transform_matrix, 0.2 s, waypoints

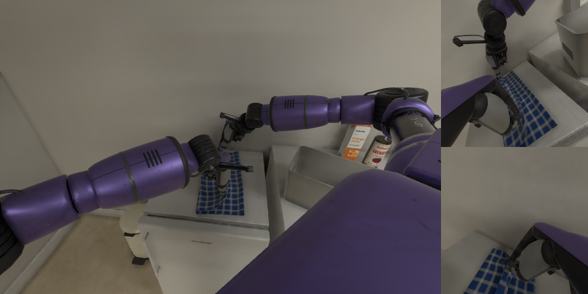R 839 -638 92, 24 31 -92, 79 -61 0, 0, tips 28 70 216, 29 95 218, 12 79 109, -18 75 98, -38 73 89. L 581 -440 94, -5 -5 -100, -72 69 0, 0, tips 28 -70 215, 29 -95 217, 12 -79 109, -17 -75 98, -38 -73 89. Head -38 34. Camera 112 -55 731, 65 -51 -57, -61 -79 1
right matrix: 0.566 0.789 0.239 0.839 0.727 -0.615 0.307 -0.638 0.389 0.000 -0.921 0.092; gripper: 0.000; thumb: 0.028 0.070 0.216; index: 0.029 0.095 0.218; middle: 0.012 0.079 0.109; ring: -0.018 0.075 0.098; little: -0.038 0.073 0.089
left matrix: -0.688 -0.724 -0.049 0.581 -0.722 0.690 -0.050 -0.440 0.071 0.001 -0.998 0.094; gripper: 0.000; thumb: 0.028 -0.070 0.215; index: 0.029 -0.095 0.217; middle: 0.012 -0.079 0.109; ring: -0.017 -0.075 0.098; little: -0.038 -0.073 0.089
head: -0.661 0.593

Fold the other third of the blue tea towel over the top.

right matrix: 0.564 0.789 0.243 0.837 0.724 -0.614 0.314 -0.640 0.397 -0.001 -0.918 0.089; thumb: 0.030 0.096 0.206; index: 0.033 0.071 0.207; middle: 0.011 0.079 0.110; ring: -0.017 0.075 0.098; little: -0.037 0.072 0.089
left matrix: -0.694 -0.718 -0.061 0.580 -0.715 0.696 -0.064 -0.442 0.089 0.000 -0.996 0.090; thumb: 0.029 -0.094 0.206; index: 0.033 -0.073 0.208; middle: 0.011 -0.079 0.110; ring: -0.018 -0.075 0.098; little: -0.038 -0.073 0.090
head: -0.661 0.590
